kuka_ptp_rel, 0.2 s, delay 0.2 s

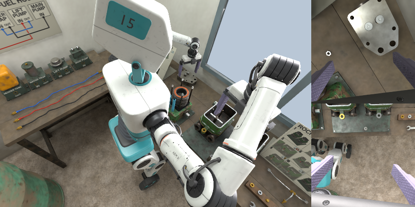R joints 18 129 24 103 -38 115 -152, 247 -365 536, 0 0 -100, 0 -100 0, 128. L joints 98 31 -112 72 -77 76 -64, 563 221 159, -1 0 -100, 98 -21 -1, 128. Torso joints 372. Base. Camera -118 -462 1036, 29 51 -81, 87 -49 1

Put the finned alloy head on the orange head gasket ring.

R: PTP_REL {A1 0.10, A2 -0.05, A3 -0.02, A4 0.04, A5 0.00, A6 0.04, A7 0.02}
L: PTP_REL {A1 -3.92, A2 -2.76, A3 0.12, A4 -9.24, A5 0.55, A6 -1.43, A7 1.00}
